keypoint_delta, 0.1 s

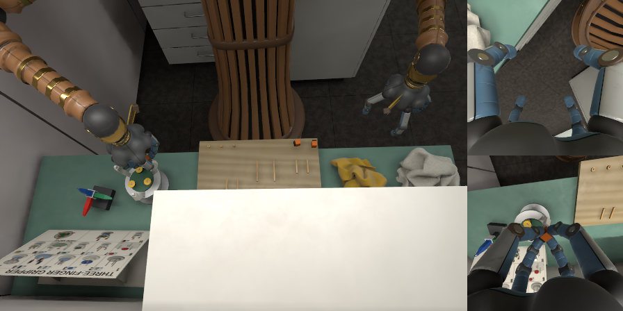R -384 906 323, 0 100 0, 62 0 -79, 12, tips 0 -16 178, 19 0 179, 0 15 178, -17 0 179. L 456 1016 514, 0 100 0, -100 0 2, 150, tips 0 85 179, 85 0 179, 0 -84 179, -84 0 179. Base. Camera 1125, -10 94 34, 99 10 0

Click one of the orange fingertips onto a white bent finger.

R500504501507500491493500509t500518488i470500481m500473482r530500480 L500500500495500500504500500t500500500i500500500m500500500r500500500 B500500500
